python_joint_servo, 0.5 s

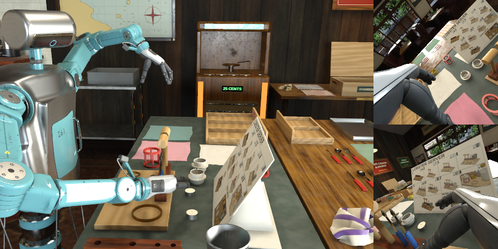R joints 60 64 -82 110 44 0 94, 492 -139 117, 4 91 -42, 100 -1 5, 96, tips 15 -11 123, 21 102 125, 4 105 125. L joints 12 112 19 120 105 -66 29, 411 349 353, 0 0 -100, -99 15 0, 96, tips 15 12 123, 21 -106 124, 4 -106 125. Torso joints 327. Base. Camera 567 -1133 601, -1 96 -28, 100 2 1
right.servo_j([1.040, 1.116, -1.428, 1.919, 0.769, 0.001, 1.636])
right.gripper.move(0.096)
right.move_thumb(0.015, -0.011, 0.123)
right.move_index(0.021, 0.102, 0.125)
right.move_middle(0.004, 0.105, 0.125)
left.servo_j([0.213, 1.954, 0.331, 2.097, 1.826, -1.157, 0.508])
left.gripper.move(0.096)
left.move_thumb(0.015, 0.012, 0.123)
left.move_index(0.021, -0.106, 0.124)
left.move_middle(0.004, -0.106, 0.125)
torso.move(0.327)
base.move(0.000, 0.000, 0.000)

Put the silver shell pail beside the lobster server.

right.servo_j([1.309, 1.150, -1.597, 1.872, 0.787, -0.187, 1.502])
right.move_thumb(0.015, -0.012, 0.123)
right.move_index(0.021, 0.106, 0.124)
right.move_middle(0.004, 0.106, 0.125)
